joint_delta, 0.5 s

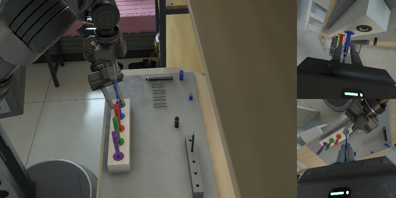R joints 140 27 -117 121 -65 37 -152, 430 -196 1136, 0 0 -100, 46 89 0, 5. L joints 71 9 -80 114 -40 -32 92, 426 -183 1002, 20 -85 -49, 97 23 0, 26. Torso joints 721. Base. Camera 382 -942 1742, 14 70 -70, 97 -24 -4

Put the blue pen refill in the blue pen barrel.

R450500481534530426529495 L501500500499499501501500
